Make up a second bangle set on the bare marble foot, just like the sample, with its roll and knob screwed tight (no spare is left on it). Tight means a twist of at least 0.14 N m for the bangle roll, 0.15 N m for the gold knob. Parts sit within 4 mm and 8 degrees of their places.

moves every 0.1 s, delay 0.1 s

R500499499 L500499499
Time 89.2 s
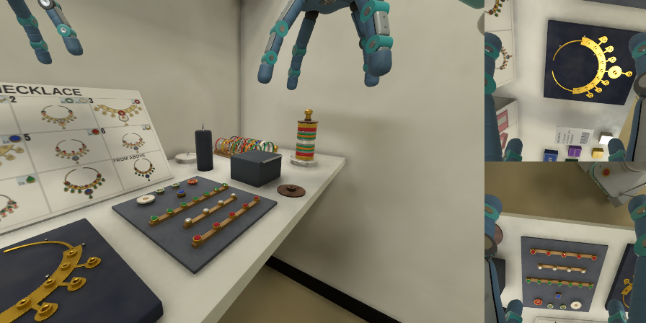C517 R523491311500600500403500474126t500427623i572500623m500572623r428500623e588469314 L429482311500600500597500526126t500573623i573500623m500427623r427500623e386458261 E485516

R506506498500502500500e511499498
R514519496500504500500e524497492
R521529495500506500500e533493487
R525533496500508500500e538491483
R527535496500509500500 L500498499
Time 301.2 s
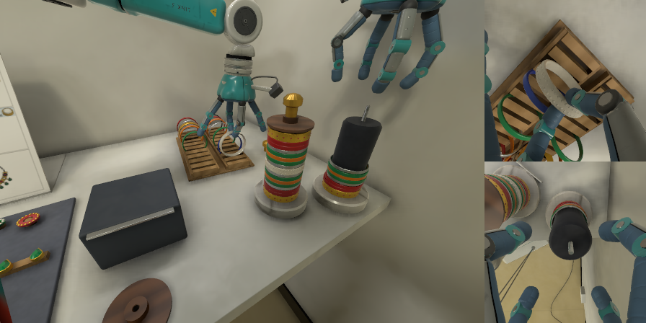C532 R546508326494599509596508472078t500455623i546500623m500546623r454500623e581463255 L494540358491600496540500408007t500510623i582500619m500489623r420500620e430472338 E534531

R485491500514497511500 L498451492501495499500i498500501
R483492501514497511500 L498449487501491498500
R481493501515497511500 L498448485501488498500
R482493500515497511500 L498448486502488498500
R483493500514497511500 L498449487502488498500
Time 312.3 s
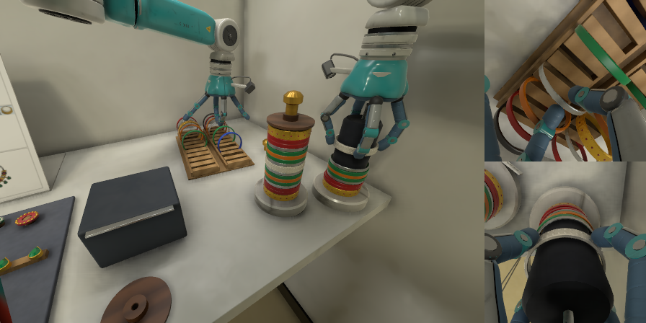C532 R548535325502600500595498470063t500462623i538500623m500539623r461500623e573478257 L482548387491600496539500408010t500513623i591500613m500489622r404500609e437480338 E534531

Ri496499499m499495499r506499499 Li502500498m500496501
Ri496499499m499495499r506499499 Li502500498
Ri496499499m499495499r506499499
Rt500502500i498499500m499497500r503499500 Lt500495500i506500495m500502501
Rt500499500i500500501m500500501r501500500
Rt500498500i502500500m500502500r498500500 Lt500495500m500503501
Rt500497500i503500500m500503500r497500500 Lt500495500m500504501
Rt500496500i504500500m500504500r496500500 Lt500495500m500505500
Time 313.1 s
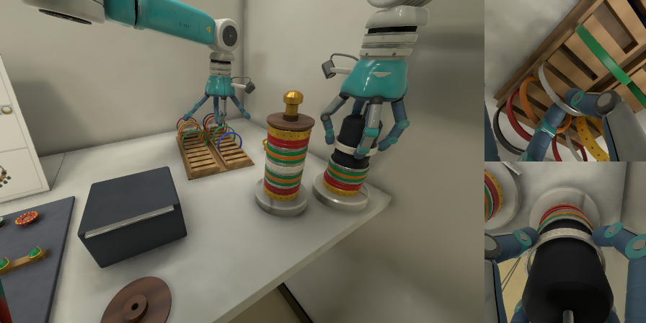C532 R548535325502600500595498470066t500461623i539500623m500540623r460500623e573478257 L481548387491600496539500408003t500508624i596500609m500491623r404500609e437480338 E534531

Rt500494500i506500500m500505500r494500500 Lt500497498m500505497r501500501
Lt500492496i497500503m500511494r504500504
Li494500505r505500504
Rm500502500 Li493500505r506500505
L500498499i494500504r505500504
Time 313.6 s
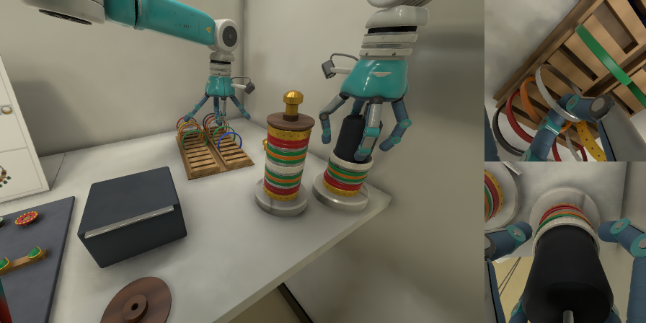C532 R548535325502600500595498470077t500455623i545500623m500545623r454500623e573478257 L481548387491600496539500408000t500503623i593500612m500496622r409500613e437480338 E534531

R500490500 Li495500504
R500474500 Li494500504r501500501
R500460500 Lr501500501
R500453499 Li497500502
R497452499501500501500e501472500 L499493499i497500502
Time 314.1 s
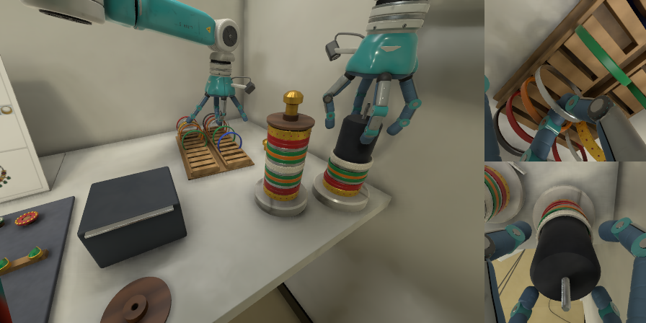C532 R549526325502600500595498470078t500454623i545500623m500546623r454500623e574473258 L482548386491600496539500408000t500503623i584500618m500496622r412500616e437480338 E534531

R491458500504499503500 L498485499i497500502
R487469500508498506500 L500473498i498500501
R487480499512498509500 L503461496e496478501
R488488499514497511500 L506454489500498500500
R487492499514497511500 L506453479500495499500i499500500
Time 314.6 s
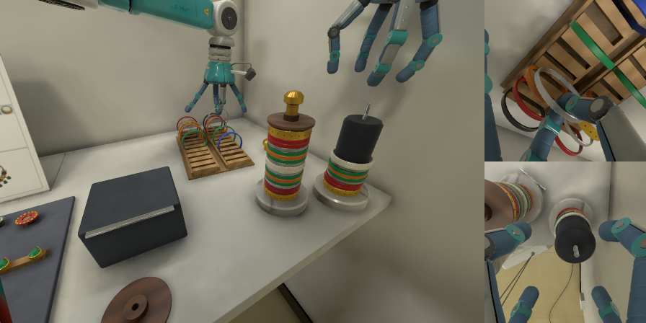C532 R543506326491599514596512473078t500454623i545500623m500546623r454500623e583465254 L482535385491600496539500408000t500503623i581500619m500496622r413500616e434471338 E534531

R485493500514497511500 L506455471501492498500
R483492501514497511500 L508456468501490498500i498500501
R483492501515497511500 L509457466501490498500
R482492501515497511500 L508459465501490498500
R483492501514497511500 L506460464501490499500
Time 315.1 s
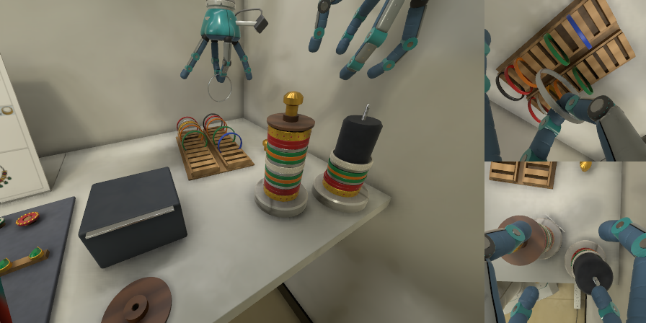C532 R534503327470587539591538486078t500454623i545500623m500546623r454500623e593473249 L487512369495600498554501416000t500503623i580500620m500496622r413500616e424459336 E534531

R484492501514496511500 L507460464501490498500
R485492501515496511500 L507461464501490498500
R483493501515497511500 L506461465500490498500
R482493501514497511500 L506463468500491498500
R482492502514497511500 L507467473501493499500e503482496
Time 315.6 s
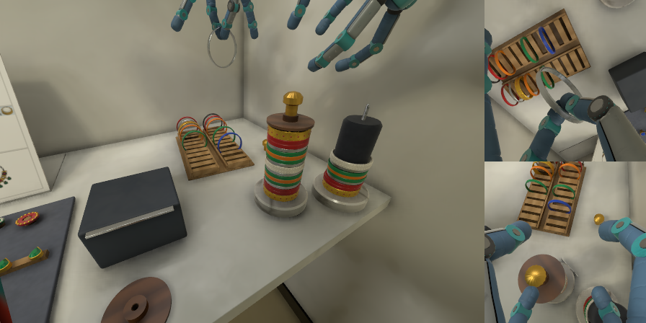C532 R525499329451565557582558505078t500454623i545500623m500546623r454500623e597484245 L491491350499600499569500427000t500503623i579500620m500496622r413500616e422450334 E534531

R483492502515497511500 L506477481501495500500
R483492502515497511500 L503489491
R483492502514497511500
R482491502514496511500 L499498500499500499500
R483492502515496511500e493522496 L499498499
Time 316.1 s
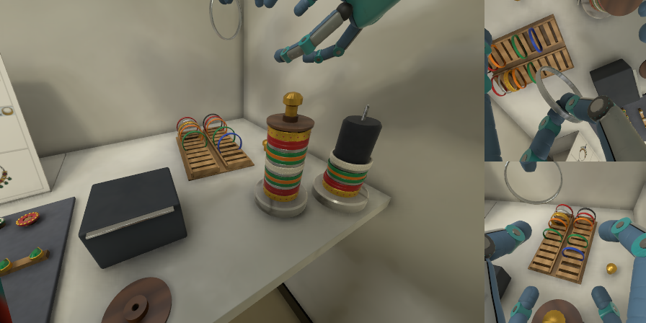C532 R516495330437539567569568524078t500454623i545500623m500546623r454500623e596495243 L493483344499600500573501431000t500503623i579500620m500496622r413500616e424446333 E534531

R485493503515497511500e492521496 L499498499500500500500
R485495503514497511500e490518497
R486495503514497511500e491513498
R483495505511498508500
R477495510505499504500
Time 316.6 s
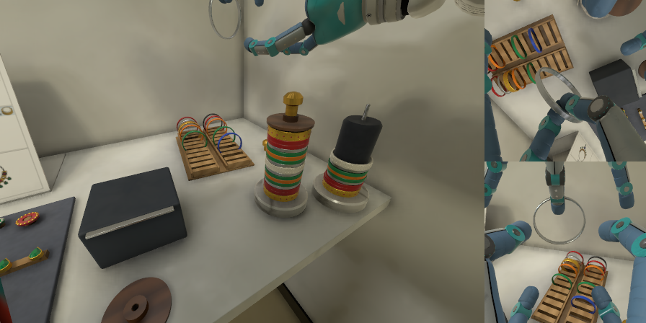C532 R507491333428504569550571549078t500454623i545500623m500546623r454500623e589506242 L493483344500600500573500432000t500503623i579500620m500496622r413500616e423447333 E534531

R478495511
R489497505
hold
hold
hold
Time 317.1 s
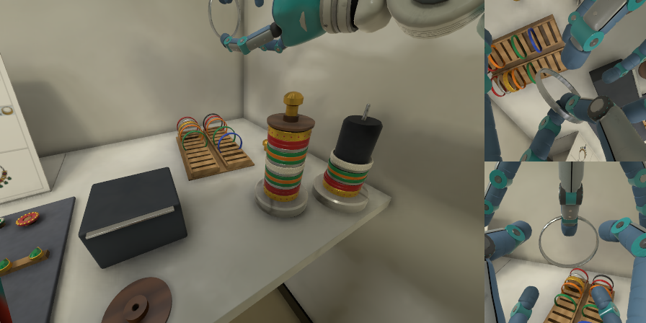C532 R500490336427500568548571551078t500454623i545500623m500546623r454500623e584505245 L493483344500600500573500431000t500503623i579500620m500496622r413500616e423447333 E534531

R492498506501499501500
R485497513502498502500
R484496516503499502500e489477516
R486496516502500502500e479498509
R492497509501500502500e481510503
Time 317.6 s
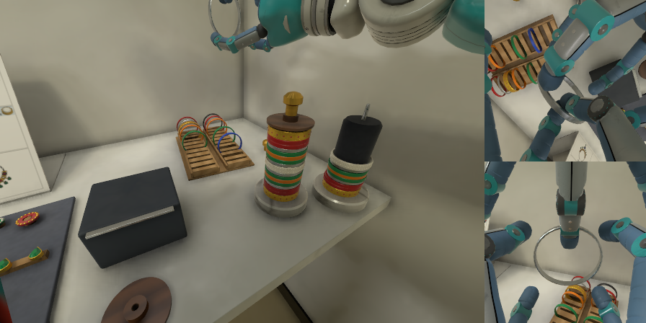C532 R495489342426496567546570554078t500454623i545500623m500546623r454500623e578499250 L493483344500600500573500432000t500503623i579500620m500496622r413500616e423446333 E534531

R497498502501499501500e492506500
Re499502500
hold
hold
hold
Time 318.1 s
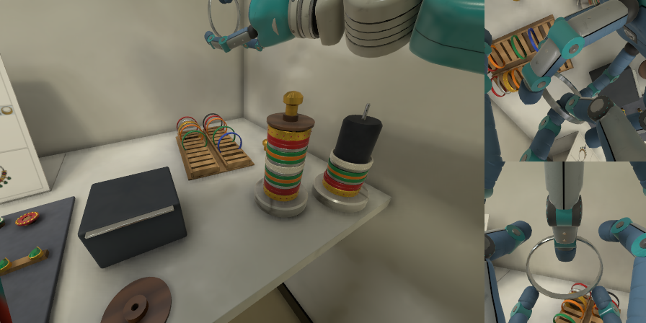C532 R493489343425495566544571555078t500454623i545500623m500546623r454500623e576501250 L493483344500600500573500432000t500503623i579500620m500496622r413500616e423446333 E534531

hold
Rt500508500i492500500m500493500r508500500
Rt500512500i488500500m500488500r512500500
Rt500511500i489500500m500488500r512500500
Rt500503500i495500499m500495499r505500499
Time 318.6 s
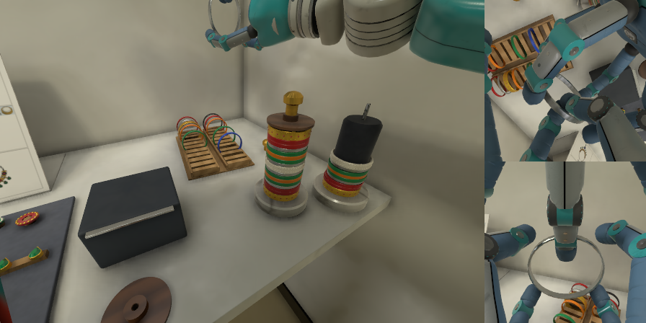C532 R493489343426495567544571555063t500463623i538500623m500539624r461500623e576501250 L493483344500600500573500432000t500504623i579500620m500496622r413500616e423446333 E534531

Rt500504499i494500498m500493498r507500498
hold
Ri494500499m500494499r506500499
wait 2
R499498499e499502499
Re495508498
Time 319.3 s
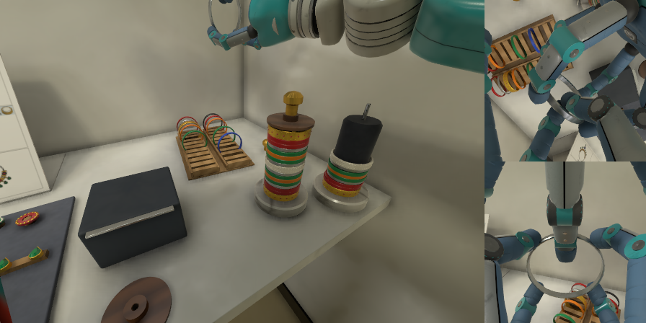C532 R493489343426495567544571555060t500464623i537500623m500538623r463500623e576501250 L493483344500600500573500431000t500504623i579500620m500495623r413500616e423446333 E534531

Re493512497
Re494509498
hold
hold
hold
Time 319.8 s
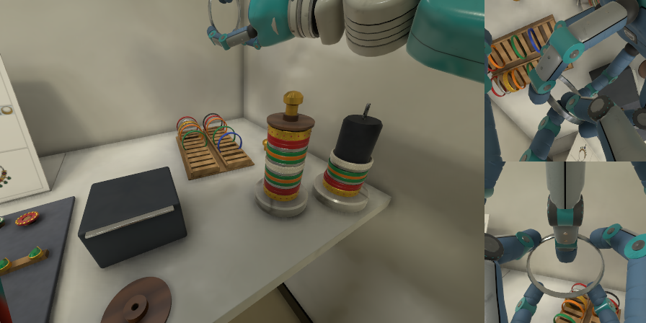C532 R493489343426495567544571555060t500464623i537500623m500538623r463500623e574504249 L493483344500600500573500431000t500504623i579500620m500495623r413500616e423446333 E534531

Lt500495497i501500499m500507496
Lt500500498i507500496m500502498r496500497
Lt500506500i511500493m500494500
Lt500509500i511500493m500492500r492500493
Li511500492m500492501
Lt500504500i508500494r494500495
hold
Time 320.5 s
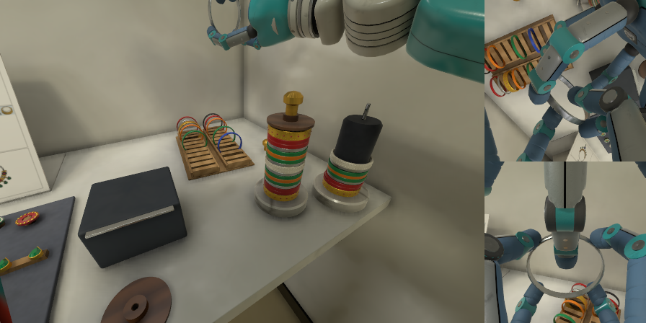C532 R493489343426495567544571555060t500464623i537500623m500538623r463500623e574504249 L493483344500600500573500431012t500513623i594500610m500487623r408500612e423446333 E534531

Lr498500498
L500493499r498500498
L500480498
R505499494 L499476497
R516500485 L499486498
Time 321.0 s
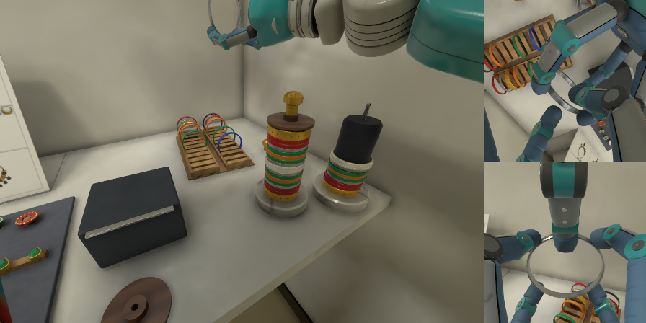C532 R493489343425495566544571555060t500464623i537500623m500538623r463500623e574504249 L493478343500600500573500431013t500513623i596500609m500486623r404500609e424445333 E534531

R526503479499501499500e532504485 L499498501
R530506480496501496500 L498507505500502500500
R526506484492501494500 L496512508500503501500
R519504488488502491500 L496516510500504501500
R516502492486503489500 L497518512499504501500
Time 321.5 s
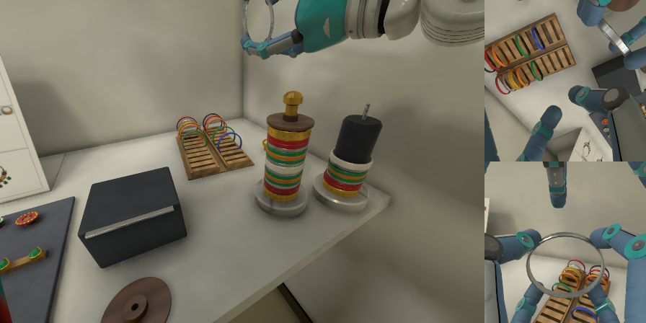C532 R508493334427509568552572546060t500464623i537500623m500538623r463500623e590505242 L492482347499600499570500428013t500513623i596500609m500486623r404500609e424447333 E534531

R516502494485503489500 L498519513499505501500
R516503495485503489500 L498521513500505501500
R516503496485503489500 L497522512500505501500
R517504496485503488500 L496522513499506500500
R516504496486503488500 L496523515499506500500
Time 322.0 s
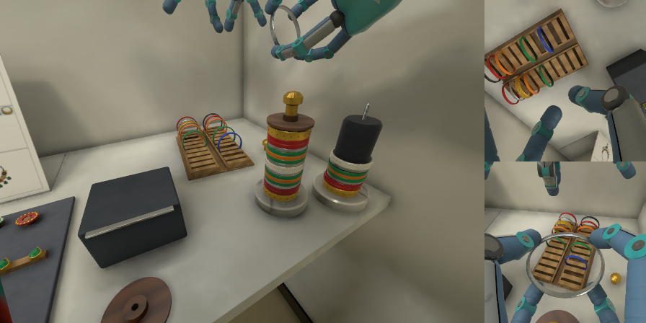C532 R518496331437543565570568522060t500464623i537500623m500538623r463500623e595494243 L490494354497600498562500422013t500513623i596500609m500486623r404500609e423453335 E534531

R516504496486503489500 L497523515500505501500
R515504496485503489500 L498522513500505501500
R516503496485503489500 L498522512500505501500
R516503496485503488500 L497522513500505501500
R516504495485503488500 L496522513499506501500e504508502
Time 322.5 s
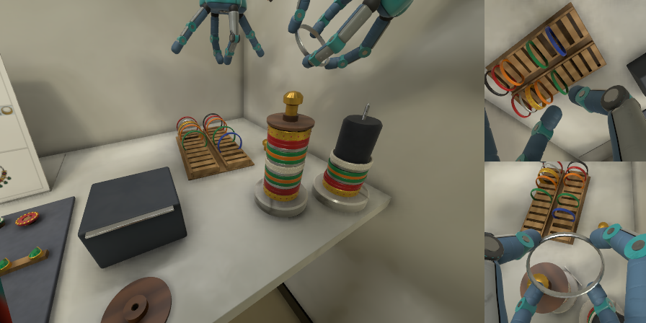C532 R526500329451569554582557502060t500464623i537500623m500538623r463500623e596484246 L489507361495600497555501417013t500513623i596500609m500486623r404500609e424458336 E534531

R516505495486503489500 L497522513499506501500
R516505496486503489500 L497522513500505501500
R516505497485503488500 L497522513500505501500
R515505497485503488500 L495523513499506501500
R515506497486503489500 L495523512499506501500
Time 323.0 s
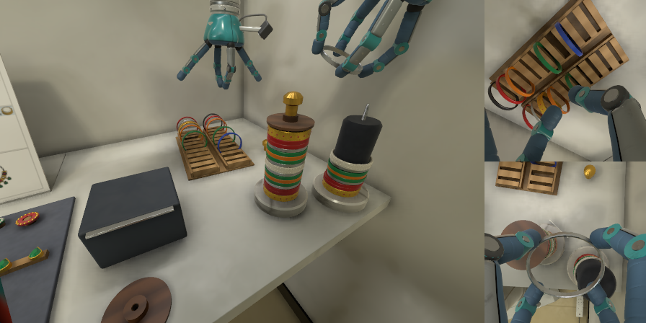C532 R537504327474591531593533482060t500464623i537500623m500538623r463500623e590471251 L487521370492600496545500411013t500513623i596500609m500486623r404500609e428465337 E534531

R516506497486503489500 L497524510500505501500
R515506497485503488500 L499525509500504501500
R513506498486503488500 L499525507500503500500
R510506498486504489500 L498522505
R508509498489503491500 L498518502
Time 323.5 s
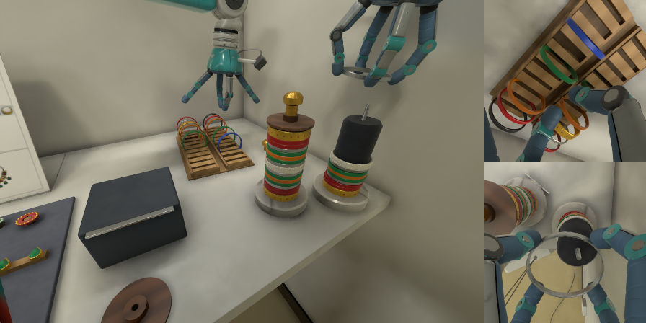C532 R545509325495600505595506471060t500464623i537500623m500538623r463500623e577465257 L486535375491599496539500408013t500513623i596500609m500486623r404500609e431472338 E534531

R508515498494501495500 L499516500
R508516498 L500512500
L500505500
R500501499
hold
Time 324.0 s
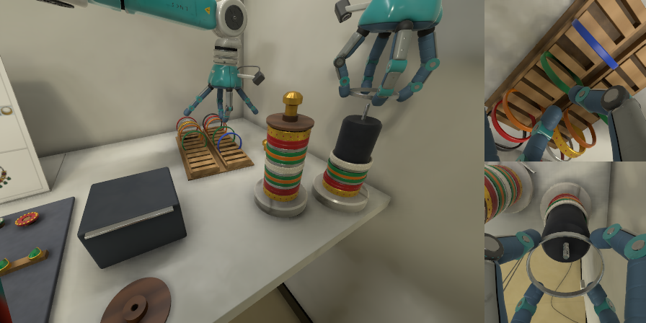C532 R548515325500600500595500470060t500464623i537500623m500538623r463500623e574467257 L486541375491600496539500408013t500513623i596500609m500486623r404500609e431475338 E534531

hold
R500509499e502502499
R500519499
R500521498
R500519498 L500500499
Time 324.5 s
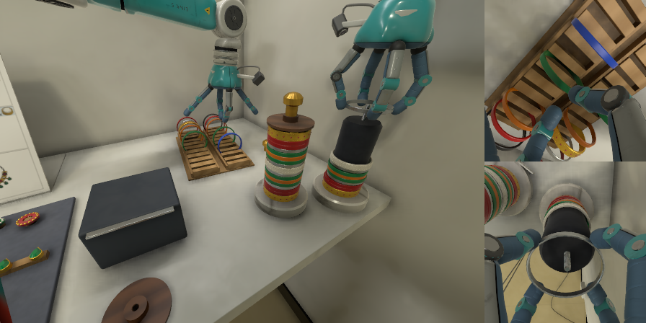C532 R548521325500600500595500470060t500464623i537500623m500538623r463500623e575469257 L486541375491600496539500408013t500513623i596500609m500486623r404500609e431475338 E534531

R500519499 L501505497
R500520500 L502512497500499500500
R500524499 L501514498
R499524499 L500511499
R500515498 L500505499
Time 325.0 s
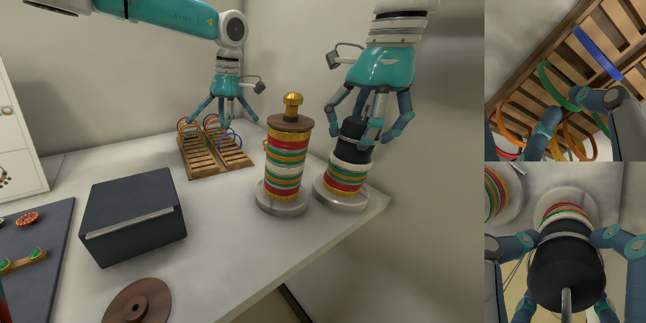C532 R549533325500600500595500470060t500464623i537500623m500538623r463500623e575476257 L487547375491600496540500408013t500513623i596500609m500486623r404500609e432477338 E534531

hold
hold
hold
Rt500502500i497500500m500497500r503500500 Lt500495500m500505500
Rt500501500i499500500m500500501r500500501
Rt500499500i501500500m500502500r498500500 Lt500495500m500506500
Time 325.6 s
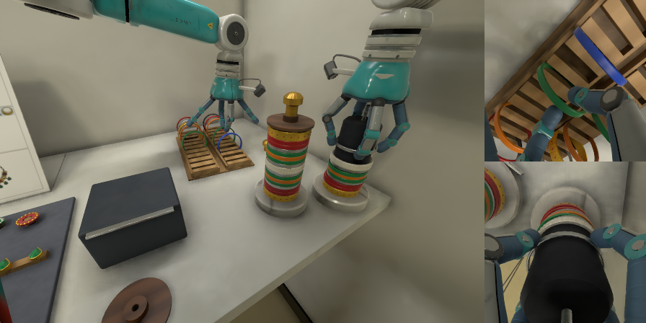C532 R549536325500600500595500470061t500463623i538500623m500538623r463500623e575479257 L487548375491600496540500408007t500510623i596500609m500489624r404500609e433478338 E534531

Rt500497500i503500500m500503500r497500500 Lt500495500m500506499
Rt500496500i504500500m500504500r496500500 Lt500498500m500502499
Rt500492500i507500500m500507500r493500500 Lt500497498i499500500m500507496r501500501
Ri506500500 Lt500495496i496500503m500510494r505500504
R499498500 Li495500504
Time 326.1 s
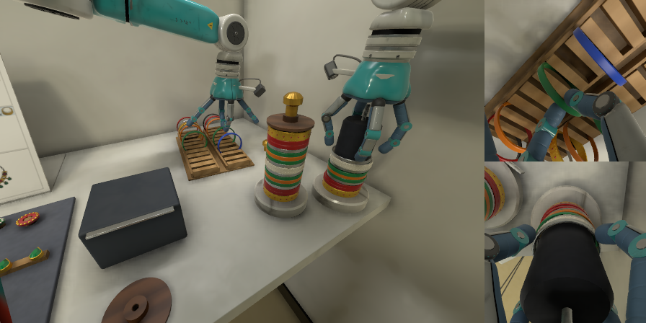C532 R549536324500600500595500470075t500456623i544500623m500544624r456500623e575479257 L487548375491600496540500408003t500508623i594500610m500492623r405500610e433478338 E534531

Lt500493497i495500504r505500504
Li495500504m500509496r505500504
R500490499r499500500 Li495500504r505500504
R501475499 Li494500504r506500504
R501462499 Li494500504r506500504
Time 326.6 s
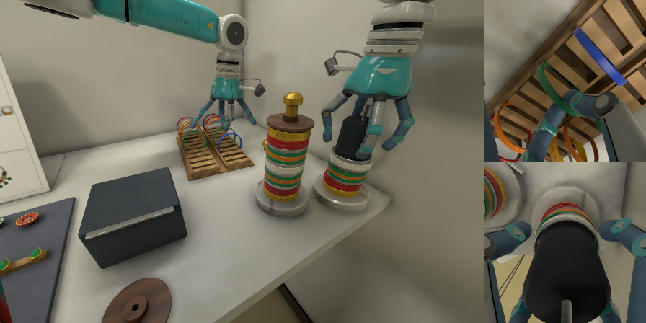C532 R549531324500600500595500470078t500454623i546500623m500546623r455500623e575476257 L487548375491600496540500408002t500507623i587500616m500492624r413500616e433478338 E534531

R500453499
R496453499502500501500e503473500 L499493499i496500502r504500502
R490459500504499503500 L499485500
R487469500507498506500 L500474500i497500501r503500501
R488478500511498509500 L501465499
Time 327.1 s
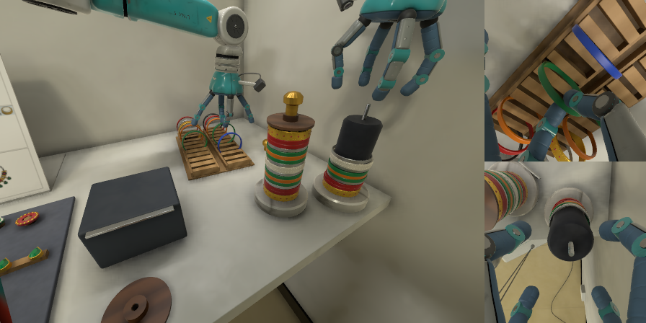C532 R545509325495600506596507471078t500454623i546500623m500546623r454500623e578465256 L487542375491600496540500408002t500507623i581500619m500492624r419500619e432475338 E534531

R488486500514497510500 L501460494500499500500
R486491500515497511500 L502456486501496500500
R483492500515497511500 L501455479501493499500
R482492501514497511500 L501457474501491498500
R483492502514497511500 L502459473501490498500
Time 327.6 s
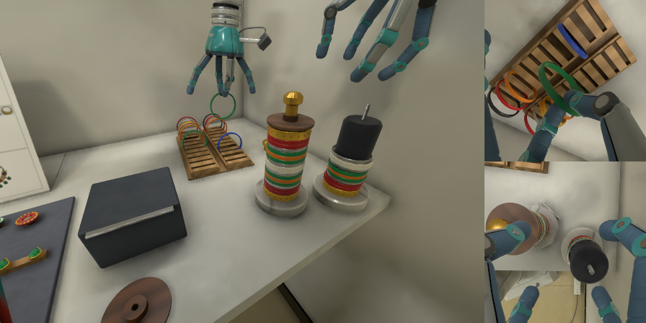C532 R537504326474591532593532482078t500454623i546500623m500546623r454500623e591470251 L488519367493600497548501412002t500507623i580500619m500492624r420500619e426464337 E534531

R484492502514497511500 L504459474501489498500
R484493501515497511500 L505459475501490498500e494479496
R484493501515497511500 L505459475501490498500e497478496
R484492501514497511500 L504459475501490498500
R482492502514497511500e506517493 L504460474501490498500
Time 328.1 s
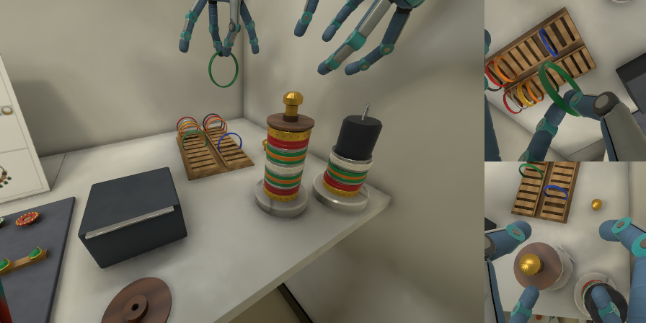C532 R529500328456574551585552497078t500454623i546500623m500546623r454500623e596478247 L491499354497600499563501422002t500507623i580500619m500492624r420500619e423455335 E534531

R482492503515497511500 L504463476501491498500
R482492502515497510500 L504467479500493499500
R482493502514497510500 L503476485500495499500
R482493501514497511500 L501489493
R482493501515497511500 L500496498500499500500
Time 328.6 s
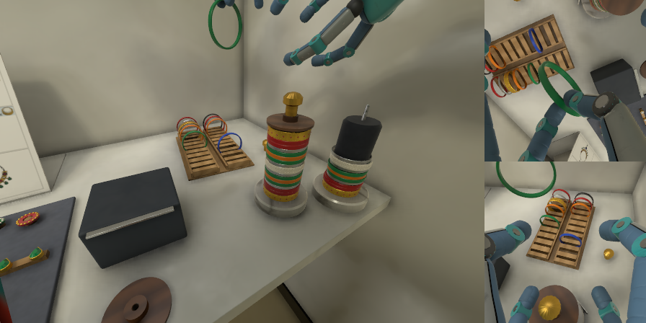C532 R519496330441548564573566518078t500454623i546500623m500546623r454500623e597489244 L493483344500600500573500431002t500507623i580500619m500492624r420500619e423447334 E534531

R483493502515497511500
R484492502514497511500
R485492502514497511500
R485493502515497511500
R486494503514497510500
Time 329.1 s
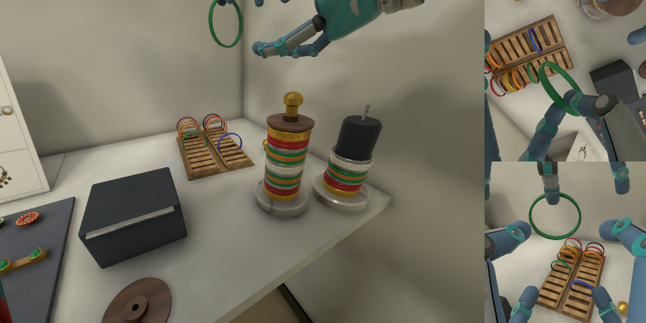C532 R509492331429512569555572543078t500454623i546500623m500546623r454500623e591505241 L493483344500600500573500432002t500507623i580500619m500492624r420500619e423447333 E534531

R483494507511498508500
R477493515e482493515
R478494514e483489516
R489496506e491495507
R498498500e498500501
